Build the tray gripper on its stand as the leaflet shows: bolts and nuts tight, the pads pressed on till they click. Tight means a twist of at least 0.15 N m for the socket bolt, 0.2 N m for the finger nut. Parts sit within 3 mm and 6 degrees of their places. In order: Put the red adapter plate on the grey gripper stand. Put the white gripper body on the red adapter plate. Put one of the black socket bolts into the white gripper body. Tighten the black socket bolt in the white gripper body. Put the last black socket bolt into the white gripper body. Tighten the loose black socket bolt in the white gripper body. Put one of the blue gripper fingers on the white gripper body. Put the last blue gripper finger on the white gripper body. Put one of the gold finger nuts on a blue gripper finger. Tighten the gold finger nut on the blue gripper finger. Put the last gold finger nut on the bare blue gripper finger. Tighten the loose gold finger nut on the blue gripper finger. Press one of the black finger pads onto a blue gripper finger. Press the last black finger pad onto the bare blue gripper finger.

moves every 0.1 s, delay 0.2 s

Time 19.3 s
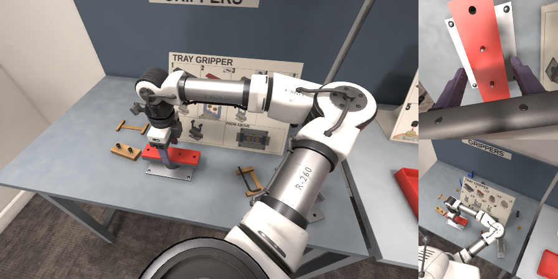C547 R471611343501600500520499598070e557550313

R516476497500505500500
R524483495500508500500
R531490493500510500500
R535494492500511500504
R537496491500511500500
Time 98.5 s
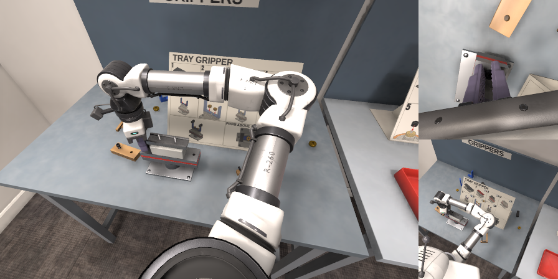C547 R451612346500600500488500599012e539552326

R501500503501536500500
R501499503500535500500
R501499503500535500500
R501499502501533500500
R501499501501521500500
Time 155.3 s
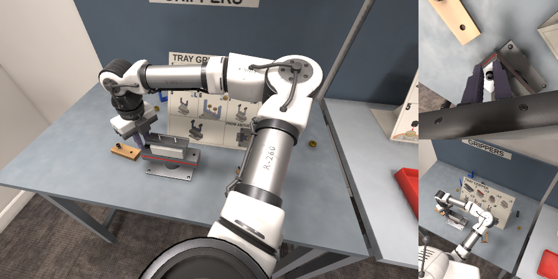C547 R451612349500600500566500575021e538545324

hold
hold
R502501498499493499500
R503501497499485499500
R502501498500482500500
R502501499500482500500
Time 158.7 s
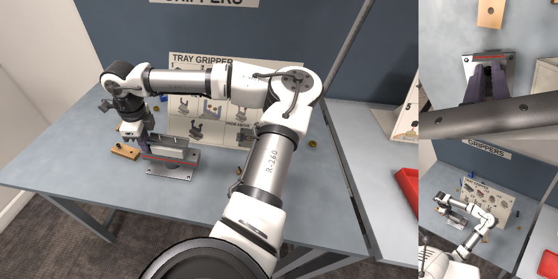C547 R452612347500600500505500600011e540550325

R500500500500503500500
R500500500500503500500
R500500500500504500500
R500500500500504500500
R500500500500503499500
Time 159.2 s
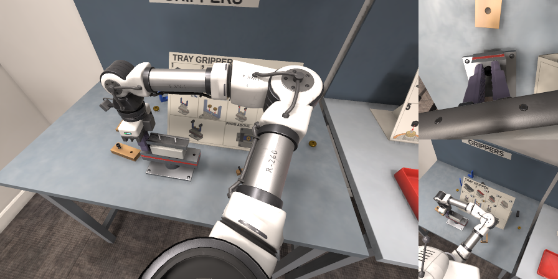C547 R452612347500600500512500599011e540550325

R500500500500503499500
R500500500500503500500
R500500500500504500500
R500500500500504500500
R500500500500503500500
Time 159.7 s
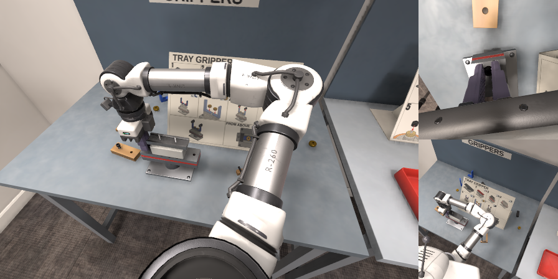C547 R452612347501600500517500599011e539549325

R500500500500503500500
R500500500500504500500
R500500500500504500500
R500500500500503500500
R500500500500504500500
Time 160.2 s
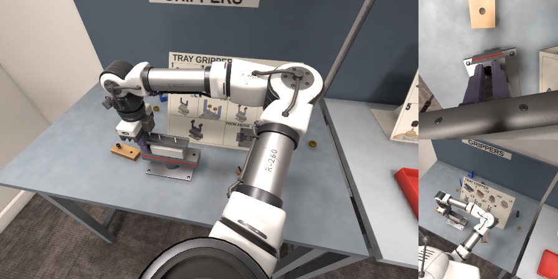C547 R452612347501600500522500598011e539549324

R500500500500506500500
R500500500500508500500
R500500500500509500500
R500500500500509500500
R500500500500507500500
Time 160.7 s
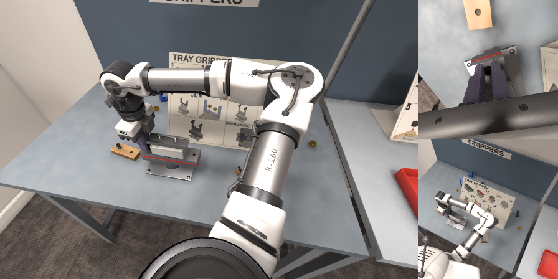C547 R452612347501600500532500595012e539548324

R500500500500505500500
R500500500500504500500
R500500500500503500500
R500500500500503500500
R500500500500504500500
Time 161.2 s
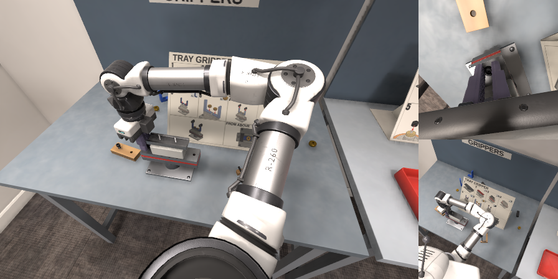C547 R452612347501600500540500592012e539547324

hold
hold
hold
hold
hold
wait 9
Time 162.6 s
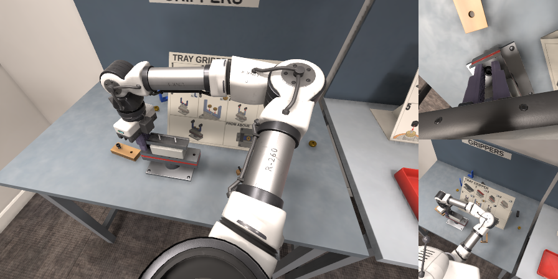C547 R452612347501600500543500590012e539547324

hold
hold
hold
R500500499500500500515
R500500499500500500505
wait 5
R500500500500494500500
R500500500500486500500
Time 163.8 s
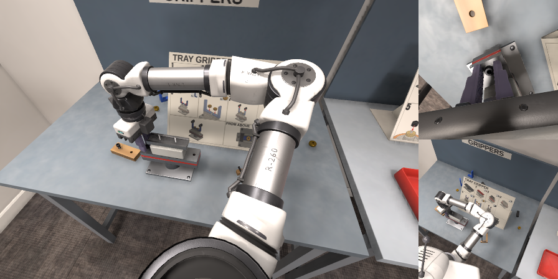C547 R452612347501600500542500591017e539547324

R500500500500482500500
R499500500500481500500
R499500500500480500500
R500500500499480500500
R501500500499486500500
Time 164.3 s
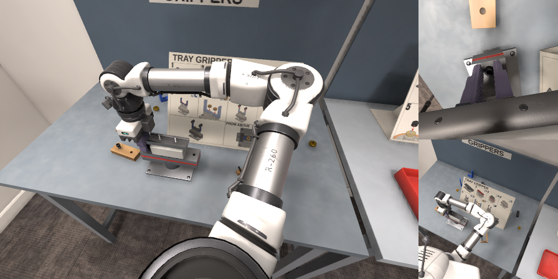C547 R452612347501600500509500600017e539549325

R500500500
hold
R500500500500500500483
hold
hold
hold
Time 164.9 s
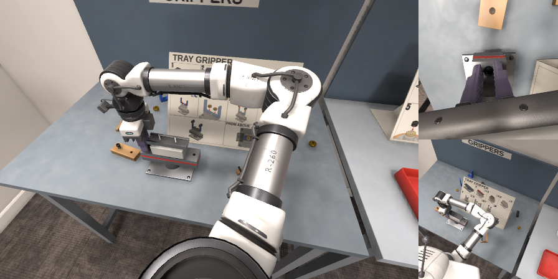C547 R452612347501600499500501600017e539551325

hold
hold
R500500500500505500500
R500500500501510500500
R500500500500512500500
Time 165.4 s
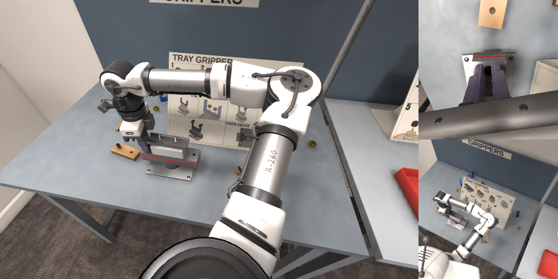C547 R452612347501600499505501600012e539550325

R500500500500512500500
R500500500500509500500
R500500500500506500500
R501500500500505500500
R501500500500505500500
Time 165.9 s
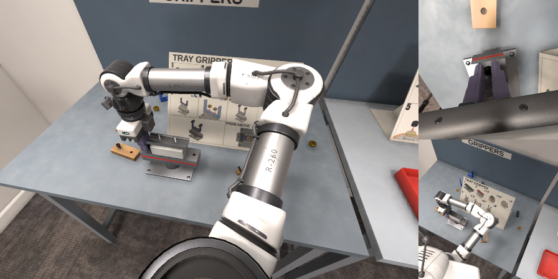C547 R452612347500600500520500598011e539549324

R501500500500505500500
R500500500500504500500
R500500500500504499500
R500500500500504499500
R500500500500505500500
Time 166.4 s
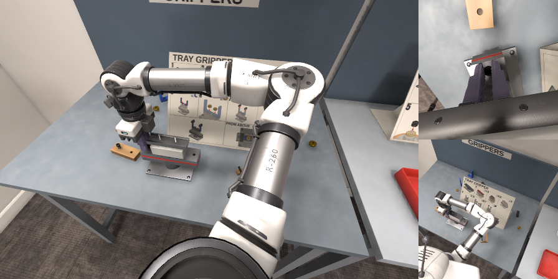C547 R452612347501600500527500596011e539548324

R500500500500505500500
R500500500500504500500
R500500500500504500500
R500500500500504500500
R500500500500505500500
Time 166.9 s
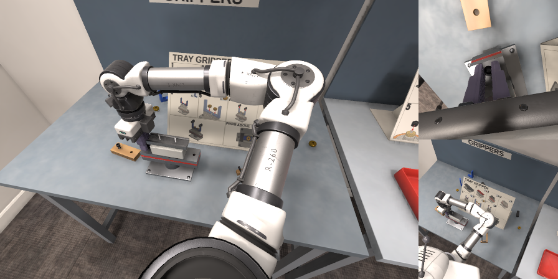C547 R452612347501600500534500594012e539548324

R500500500500505500500
R500500500500505500500
R500500500500504500500
R500500500500504500500
R500500500500500500500
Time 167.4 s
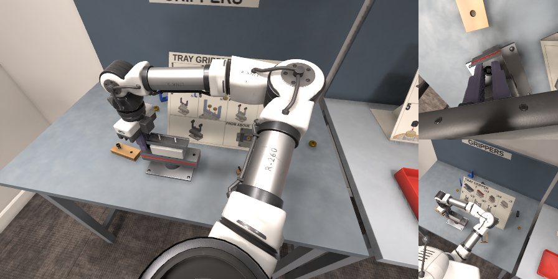C547 R452612347501600500541500591012e539547324

hold
hold
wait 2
R500500500500499500514
R500500500500499500510
hold
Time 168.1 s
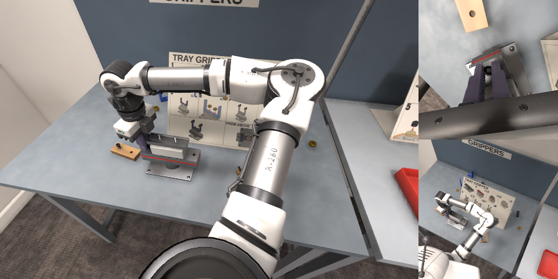C547 R452612347501600500540500592012e539547324

hold
hold
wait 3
R499498500500500500504
R499495500500501500508
R497493500
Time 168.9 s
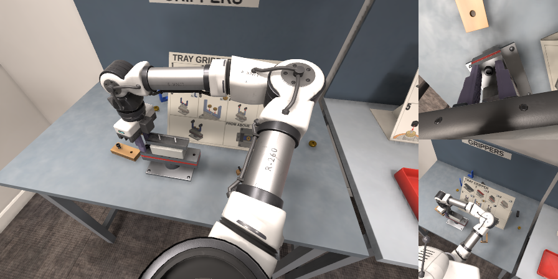C547 R452612347501600500540500592022e539547324

R493491501500502500500
R486490503500506500500
R480490505500510500500e483503509
R475493506500513501500e479511513
R473497508500516501500e476508512
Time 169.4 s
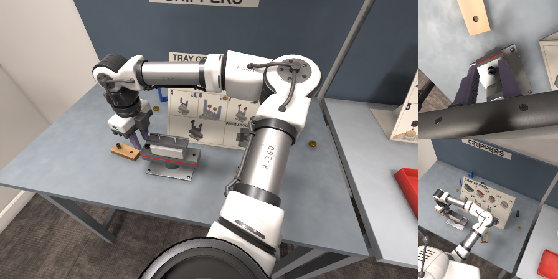C547 R447607348501600500548500588030e534546326

R475500509501518500500
R477502509501518500500
R480504510500518500500
R481505511500518500500
R481505510500518500500
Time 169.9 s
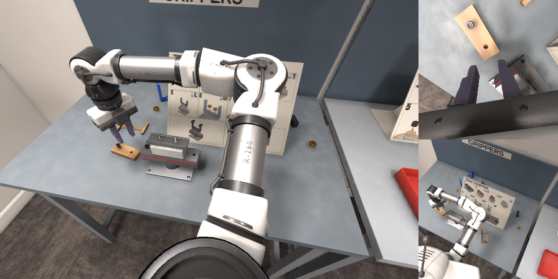C547 R434607353500600500573500568030e521547331

R480504509501517500500
R482506508501516500500
R485509506500514501500
R490513504500512501500
R495515503500509500500
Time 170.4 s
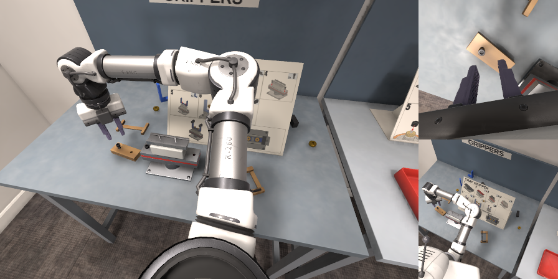C547 R425610357501600500589499545030e511548333

R498516501500506500500
R500515501500505500500
R501511501
R500507500500502500500
hold
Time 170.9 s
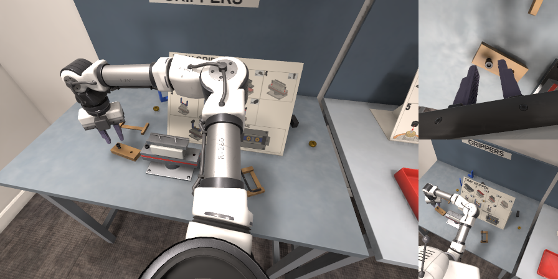C547 R423618358500600500595500532030e510551334

R500501499
hold
hold
R500501501
R500502501
R500505500
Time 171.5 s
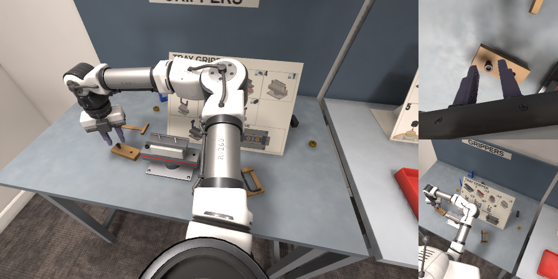C547 R423619358500600500595500531030e510551334

R500507500501500500500
R500507500
R500507501
R500505501500499500500
R500503500
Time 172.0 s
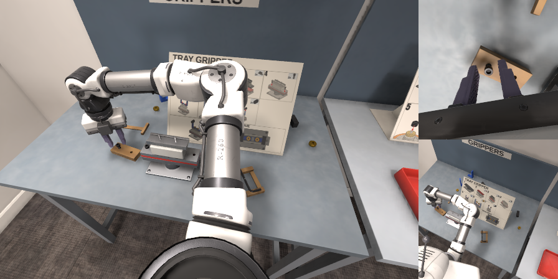C547 R423622358500600500595500531030e510553334

R500501500
hold
hold
R500500500500500500470
hold
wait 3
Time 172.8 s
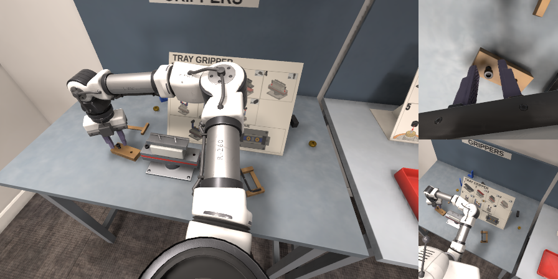C547 R423623358500600500595500532030e509553335

hold
hold
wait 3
R500498500
R500496500
R500493500
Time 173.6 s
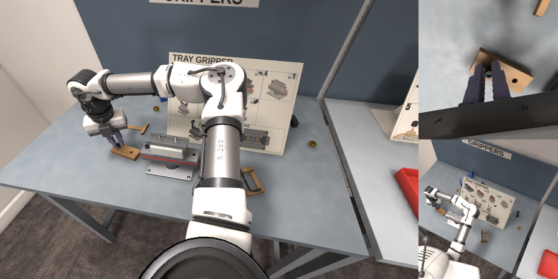C547 R423623358500600500595500532012e509553334

R500490500
R501485500500502500500
R501481500500504500500
R501478499500506500500
R502476499500509500500
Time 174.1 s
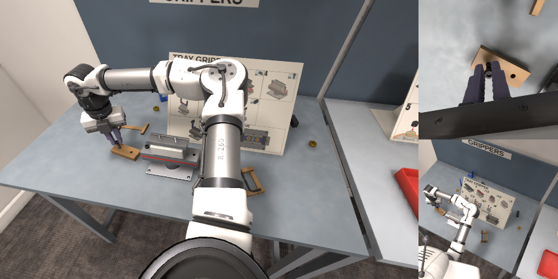C547 R423616358500600500596500529012e510550333

R506475498499512500500e507492496
R510473496499514500500e511499498
R514474493500516500500e515497497
R516475492500517500500e516490494
R517474492500517500500e517493494
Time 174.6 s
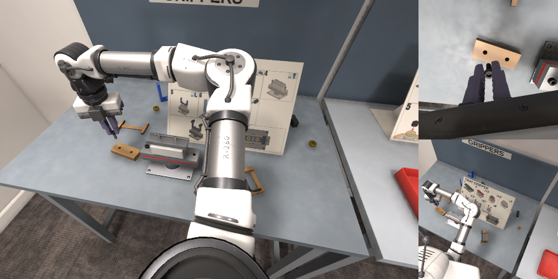C547 R427603356500600500600500507012e514546331

R517473492499517500500e516497495
R517476493499516500500e515493494
R515479494500514499500e513489492
R511485496500510499500
R507491498500506500500
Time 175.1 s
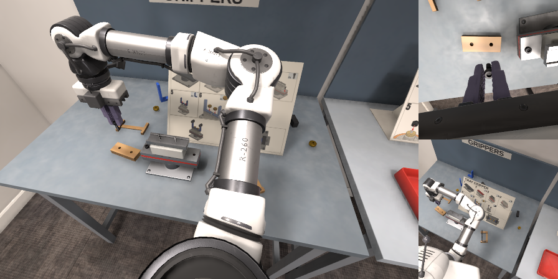C547 R435591353500600500598500480012e523541328

R503496500500503500500
R501498500
hold
hold
hold
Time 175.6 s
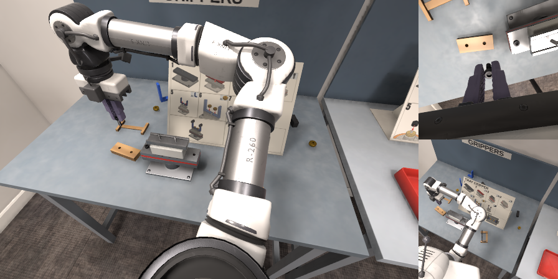C547 R438587352500600500596500472012e524539327

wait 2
R501500499 B500501499
B500502499
R501500499 B501503499
R501500499 B501503499
R502500499 B501504499
R503500499 B501504499
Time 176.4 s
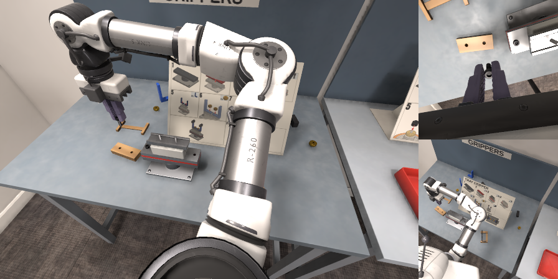C547 R439587352500600500596500472012e525539326

R503500499 B501504498
R503500499500499500500 B501505498
R503500498 B501506498
R503500498 B501506498
R503500498 B501506497
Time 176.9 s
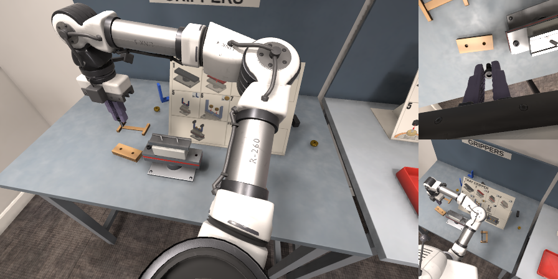C547 R440587351500600500596500473012e527539326

R505500498 B501507497
R505500498500499500500 B501508497
R504500498 B502508497
R504500498 B502508497
R505500498499499500500 B502509496
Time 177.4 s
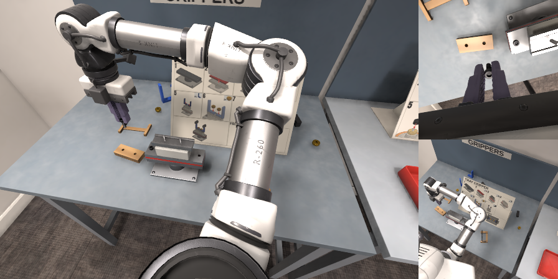C547 R443587350500600501596500473012e529539325

R506500497 B501509496
R505500496500499500500 B502510496
R506500497 B502510496
R506500498500499500500 B502511496
R506500497 B502511496
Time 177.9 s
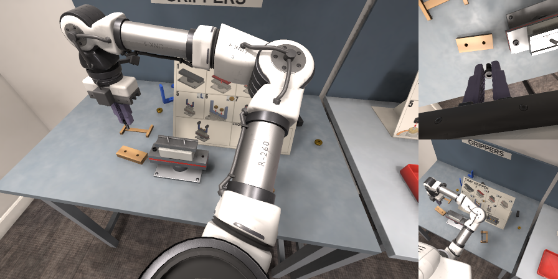C547 R445587348500600500597500475012e532539324

R507499496500499500500 B502512495
R507500496 B502512495
R507500497500499500500 B503512495
R507500496 B503512495
R508500497500499500500 B503513495
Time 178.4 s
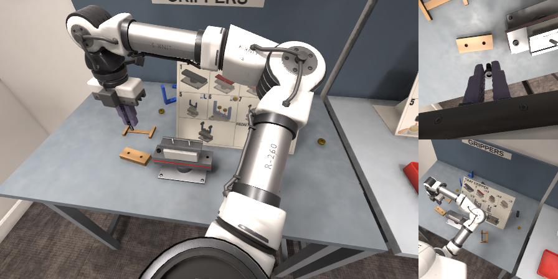C547 R449587347500600500597500476012e535540323

R508500496 B502514495
R508500496500499500500 B502514495
R508500496 B503514494
R509500497499499500500 B503514494
R509500497499498500500 B503515494
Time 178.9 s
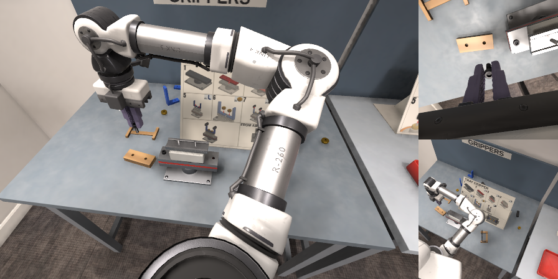C547 R453587345500600501598501478012e540540320

R509500496 B503515494
R509500496500499499500 B503515494
R509500496500499499500 B503516494
R509500496500498500500 B503516494
R509500496 B503516494
